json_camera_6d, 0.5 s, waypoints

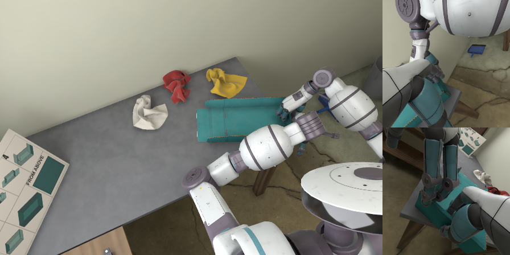R 454 -48 1450, 5 52 85, -97 23 -9, 7, tips 23 48 152, 30 76 155, 6 73 154. L 457 43 1317, 2 61 79, -19 78 -60, 119, tips 22 20 148, 30 -137 150, 6 -137 151. Base. Camera 2007, -4 -52 -85
{"right": {"position": [0.454, -0.048, 1.450], "rotation": [0.242, 0.820, -0.518, -0.969, 0.229, -0.090], "gripper": 0.007, "thumb": [0.023, 0.048, 0.152], "index": [0.030, 0.076, 0.155], "middle": [0.006, 0.073, 0.154]}, "left": {"position": [0.457, 0.043, 1.317], "rotation": [0.982, 0.136, -0.131, -0.188, 0.780, -0.597], "gripper": 0.119, "thumb": [0.022, 0.020, 0.148], "index": [0.030, -0.137, 0.150], "middle": [0.006, -0.137, 0.151]}, "base": [0.000, 0.000, 0.000]}

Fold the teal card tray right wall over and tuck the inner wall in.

{"right": {"position": [0.453, -0.048, 1.451], "rotation": [0.244, 0.820, -0.518, -0.969, 0.231, -0.090], "gripper": 0.000, "thumb": [0.023, 0.051, 0.151], "index": [0.030, 0.071, 0.153], "middle": [0.005, 0.074, 0.154]}, "left": {"position": [0.448, 0.047, 1.317], "rotation": [0.982, 0.139, -0.131, -0.190, 0.779, -0.598], "gripper": 0.119, "thumb": [0.021, 0.021, 0.148], "index": [0.030, -0.137, 0.150], "middle": [0.006, -0.137, 0.151]}, "base": [0.000, 0.000, 0.000]}
